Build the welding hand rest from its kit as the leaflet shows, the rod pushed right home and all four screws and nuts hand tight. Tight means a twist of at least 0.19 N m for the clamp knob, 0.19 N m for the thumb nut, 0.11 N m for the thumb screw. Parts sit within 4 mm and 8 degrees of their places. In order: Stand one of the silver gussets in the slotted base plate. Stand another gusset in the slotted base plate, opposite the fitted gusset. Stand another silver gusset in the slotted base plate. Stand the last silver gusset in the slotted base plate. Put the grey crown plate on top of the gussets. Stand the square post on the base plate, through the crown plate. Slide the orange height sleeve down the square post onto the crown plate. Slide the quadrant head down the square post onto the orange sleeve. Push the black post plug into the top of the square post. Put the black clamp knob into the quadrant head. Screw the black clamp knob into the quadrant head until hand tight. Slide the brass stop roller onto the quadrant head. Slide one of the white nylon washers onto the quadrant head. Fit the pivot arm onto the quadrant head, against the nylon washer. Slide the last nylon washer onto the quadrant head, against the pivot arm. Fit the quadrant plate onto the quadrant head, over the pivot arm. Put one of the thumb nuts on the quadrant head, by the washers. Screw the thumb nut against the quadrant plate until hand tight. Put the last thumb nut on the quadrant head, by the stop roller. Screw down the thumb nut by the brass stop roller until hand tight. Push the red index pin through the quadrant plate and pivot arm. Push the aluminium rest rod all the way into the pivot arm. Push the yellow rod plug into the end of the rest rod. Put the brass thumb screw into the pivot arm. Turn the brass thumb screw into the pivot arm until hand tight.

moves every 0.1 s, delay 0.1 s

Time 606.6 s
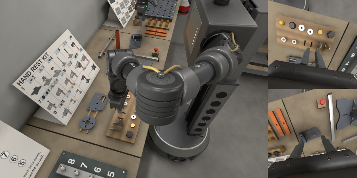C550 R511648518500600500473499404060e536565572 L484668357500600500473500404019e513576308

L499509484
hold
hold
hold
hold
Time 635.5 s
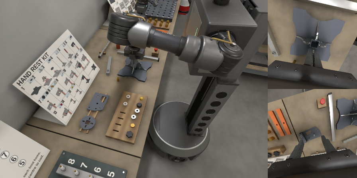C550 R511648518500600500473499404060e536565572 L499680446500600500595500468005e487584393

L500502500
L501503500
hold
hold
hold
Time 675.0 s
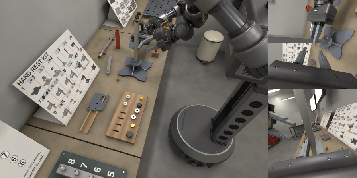C550 R501651452468499405405500532020e583630543 L514640445423557527554582482040e546547406

R500505500
R500503500
R500503500
R501503500
R501504500
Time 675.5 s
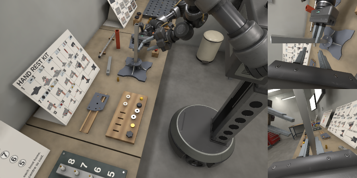C550 R501654452468500405405500532020e583631542 L514640445423557527554582482040e546547406

hold
hold
hold
R500501500
R500502500
hold
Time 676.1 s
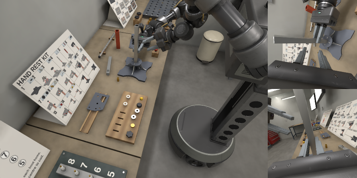C550 R501655452468500405405500532020e583632542 L514640445423557527554582482040e546547406

R501500500
hold
hold
R500501501
R500503501
hold
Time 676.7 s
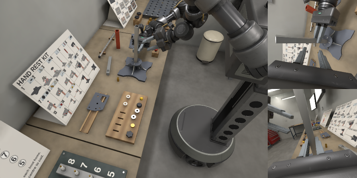C550 R501656452468499405405500532020e583633542 L514640445423557527554582482040e546547406

hold
hold
R500502501
R500503501
R500504501
hold
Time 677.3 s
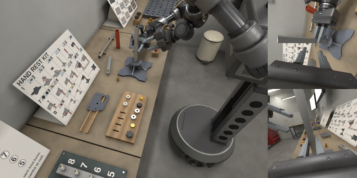C550 R501657452468499405405500532020e583633541 L514640445422557527554582482040e546547406

hold
R500503501500500500524
hold
R500502501
R500500500
hold
R501497499
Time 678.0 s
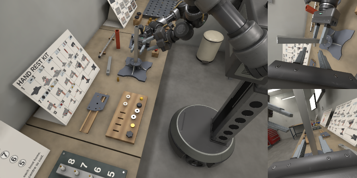C550 R501657453468499405405500532044e583633541 L514640445423557527554582482040e546547406

hold
hold
hold
R503499509
R506499517
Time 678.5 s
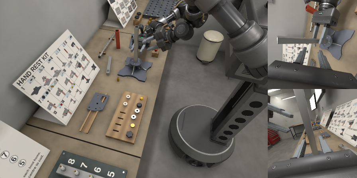C550 R501657452468499405405500532044e583633541 L514640445423557527554582482040e546547406

R508499523e509493516
R508500522
R508500522
R508501521500501499506
R505499522501506498500
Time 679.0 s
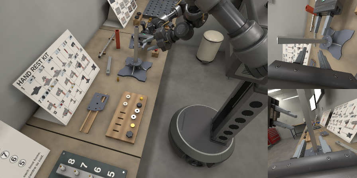C550 R505657463468499405405500532044e587631548 L514640445423557527554582482040e546547406

R502498523502511497500
R501497522503514497500
R501497522503514497500
R501497522503515496500
R501498522503515496500
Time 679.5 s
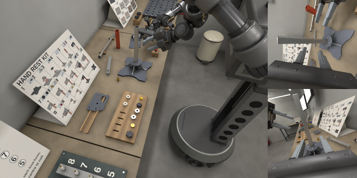C550 R506656474450505413413503550050e595628558 L514640445423557527554582482040e546547406

R502498523503515496500
R500498523503514496500
R494500522503515496500
R486503520504515496500
R482505519504516496500
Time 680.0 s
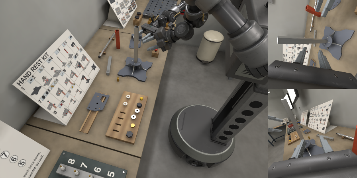C550 R505655485431513429429505570050e603625566 L514640445422557527554582482040e546547406

R481505520503516496500
R482505520503516496500
R482505521503516496500
R482505521503516496500
R482505521503516496500
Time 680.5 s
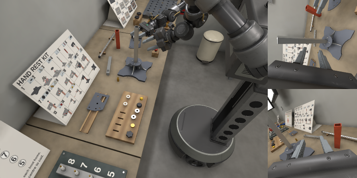C550 R496658495416522451450505587050e602624566 L514640445422557527554582482040e546547406

R482505521504516496500e490494494
R482505521504516496500
R482505521504516496500
R483505520503516495500
R483504520503516495500
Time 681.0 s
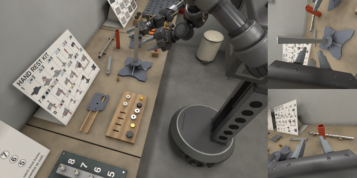C550 R487661505408530475475502597050e598623563 L514640445422557527554582482040e546547406

R484504520503515496500
R490503513502510498500
R496501506501505499500
hold
hold
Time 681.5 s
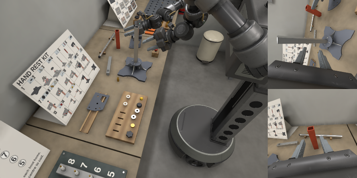C550 R482662511406535493492500600050e594622559 L514640445423557527554582482040e546547406

hold
hold
hold
R499500499
hold
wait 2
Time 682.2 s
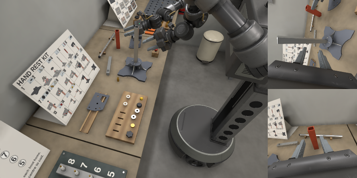C550 R481662511406535493492500600050e593622559 L514640445423557527554582482040e546547406

R494503500500500500490
R488506500
R484507499
R484507498
R484506499
R484506500
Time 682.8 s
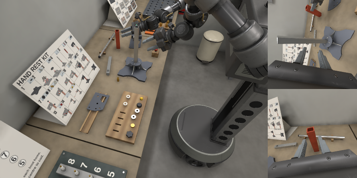C550 R476665511406535493492500600040e590624555 L514640445423557527554582482040e546547406

R485505500
R487505499
R488504499
R490504499
R494502499
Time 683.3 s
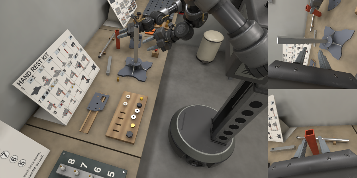C550 R469667510406535492492500600040e586625550 L514640445423557527554582482040e546547406

R498501499
hold
R500500500
hold
R500500500500500500472
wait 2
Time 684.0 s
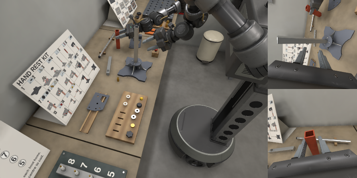C550 R467668510406535493492500600040e585626548 L514640445423557527554582482040e546547406

hold
hold
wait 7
R501495501
R501490501
R500485501
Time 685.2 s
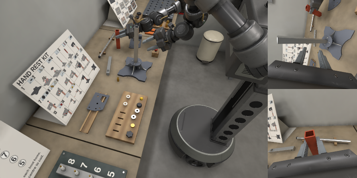C550 R467668510407535493492500600027e585626548 L514640445423557527554582482040e546547406

R500482499
R501475498
R502468496
R504465496
R505465495
